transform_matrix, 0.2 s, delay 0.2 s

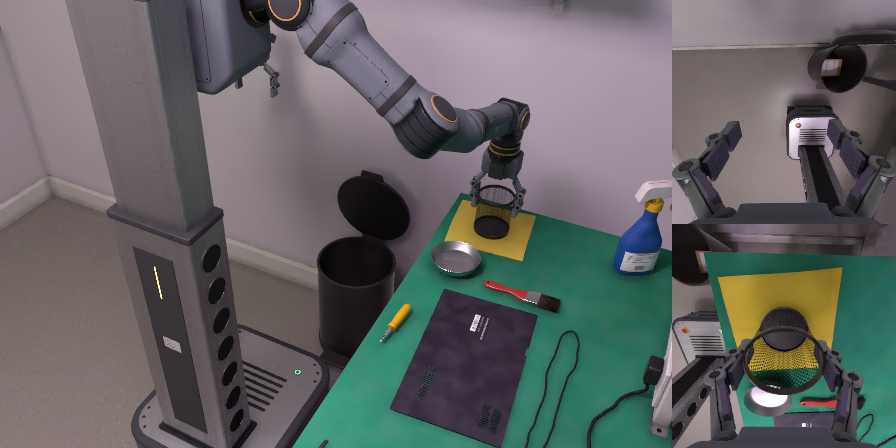R 369 -531 818, 0 0 -100, 0 -100 0, 79. L 531 216 861, 0 0 -100, 0 -100 0, 106. Camera -872 -789 1706, 70 38 -61, 47 -88 -1
right matrix: 1.000 0.001 0.000 0.369 0.001 -1.000 -0.002 -0.531 0.000 0.002 -1.000 0.818; gripper: 0.079
left matrix: 1.000 0.001 -0.002 0.531 0.001 -1.000 0.002 0.216 -0.002 -0.002 -1.000 0.861; gripper: 0.106

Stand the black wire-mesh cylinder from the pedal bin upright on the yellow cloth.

right matrix: 1.000 0.000 0.000 0.369 0.000 -1.000 -0.001 -0.531 0.000 0.001 -1.000 0.817; gripper: 0.106
left matrix: 1.000 0.001 -0.001 0.532 0.001 -1.000 0.001 0.216 -0.001 -0.001 -1.000 0.861
